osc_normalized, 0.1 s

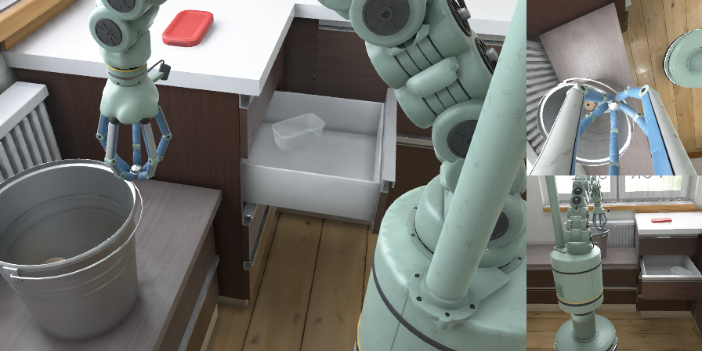R 464 349 866, 11 4 -99, -90 43 -8, 19, tips 0 -15 190, 14 -5 191, 9 13 190, -10 13 191, -15 -5 191. Camera -247 540 1430, 65 -42 -63, -54 -84 1

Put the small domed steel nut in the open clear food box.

[-0.017, -0.125, -0.022, 0.009, 0.007, -0.108, 0.96, 0.000, 0.000, 0.000, 0.000, 0.000, 0.000, 0.000, 0.000, 0.000, 0.000, 0.000, 0.000, 0.000, 0.000, 0.000]
